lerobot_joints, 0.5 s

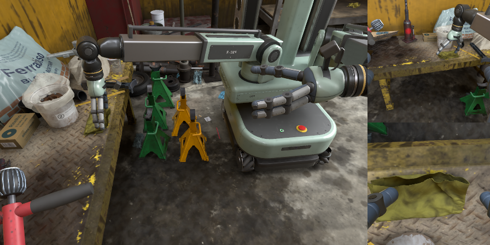R joints 73 101 254 2 -96 -74, 262 -820 504, 7 -7 -100, 100 3 7, 107, tips 0 -44 144, 12 89 139, -12 69 147. L joints -29 106 244 76 -81 19, 540 -370 759, -27 -95 -18, -96 28 0, 126, tips 0 75 145, 12 -74 147, -12 -74 147. Torso joints 106. Camera 916 -546 1024, -73 3 -68, 8 100 -4
{"right_j1.pos": 72.8, "right_j2.pos": 101.3, "right_j3.pos": 254.1, "right_j4.pos": 2.4, "right_j5.pos": -96.0, "right_j6.pos": -73.8, "right_grip.pos": 85, "right_thumb_x.pos": 0.0, "right_thumb_y.pos": -44.5, "right_thumb_z.pos": 144.2, "right_index_x.pos": 11.5, "right_index_y.pos": 89.1, "right_index_z.pos": 139.2, "right_middle_x.pos": -11.5, "right_middle_y.pos": 69.4, "right_middle_z.pos": 146.8, "left_j1.pos": -28.9, "left_j2.pos": 106.4, "left_j3.pos": 243.6, "left_j4.pos": 76.5, "left_j5.pos": -80.8, "left_j6.pos": 18.6, "left_grip.pos": 100, "left_thumb_x.pos": 0.0, "left_thumb_y.pos": 75.1, "left_thumb_z.pos": 145.5, "left_index_x.pos": 11.5, "left_index_y.pos": -74.1, "left_index_z.pos": 146.5, "left_middle_x.pos": -11.5, "left_middle_y.pos": -74.1, "left_middle_z.pos": 146.5, "t1.pos": 106.0}

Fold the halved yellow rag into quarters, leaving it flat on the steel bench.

{"right_j1.pos": 73.5, "right_j2.pos": 99.3, "right_j3.pos": 248.0, "right_j4.pos": 4.3, "right_j5.pos": -92.8, "right_j6.pos": -71.5, "right_grip.pos": 85, "right_thumb_x.pos": 0.0, "right_thumb_y.pos": -44.2, "right_thumb_z.pos": 144.2, "right_index_x.pos": 11.5, "right_index_y.pos": 89.4, "right_index_z.pos": 139.0, "right_middle_x.pos": -11.5, "right_middle_y.pos": 68.9, "right_middle_z.pos": 146.9, "left_j1.pos": -28.9, "left_j2.pos": 106.4, "left_j3.pos": 243.6, "left_j4.pos": 76.5, "left_j5.pos": -80.8, "left_j6.pos": 18.6, "left_grip.pos": 100, "left_thumb_x.pos": 0.0, "left_thumb_y.pos": 75.2, "left_thumb_z.pos": 145.4, "left_index_x.pos": 11.5, "left_index_y.pos": -74.1, "left_index_z.pos": 146.5, "left_middle_x.pos": -11.5, "left_middle_y.pos": -74.1, "left_middle_z.pos": 146.5, "t1.pos": 106.1}
